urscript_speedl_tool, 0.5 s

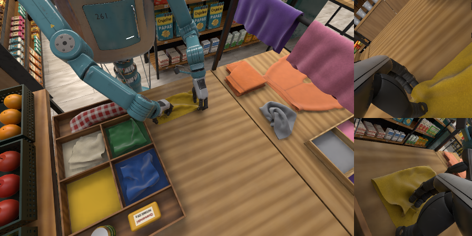R -45 612 390, 0 100 0, 63 0 77, 51, tips 15 14 124, 21 80 125, 4 79 125. L 124 609 465, 1 100 0, -42 1 91, 30, tips 15 -24 124, 21 -70 125, 4 -69 125. Base. Camera 1379, 3 85 53, 100 -4 0

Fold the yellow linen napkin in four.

speedl(in_tool([0.000, 0.000, 0.000, 0.00, 0.00, 0.00]), a=5) # right
rq_move(121) # right
set_thumb([0.000, 0.000, 0.000]) # right
set_index([0.000, 0.000, 0.000]) # right
set_middle([0.000, 0.000, 0.000]) # right
speedl(in_tool([-0.012, -0.029, 0.001, 0.00, 0.02, -0.14]), a=5) # left
rq_move(175) # left
set_thumb([0.000, 0.000, 0.000]) # left
set_index([0.000, 0.000, 0.000]) # left
set_middle([0.000, 0.000, 0.000]) # left
set_base([0.000, 0.000, 0.000])
